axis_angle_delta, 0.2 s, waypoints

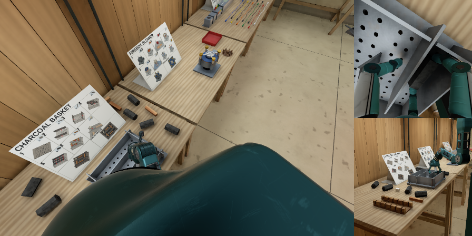R 367 -66 55, 0 -1 -100, -97 -26 1, 82, tips 0 -35 152, 48 28 153, -49 28 152. Base. Camera 80 -46 850, 38 -35 -86, -67 -74 0

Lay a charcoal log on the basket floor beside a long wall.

position: 0.0 0.0 0.0; gripper: 6.7; index: -0.1 0.0 0.0; middle: 0.3 -0.2 0.0
base: 0.0 0.0 0.0
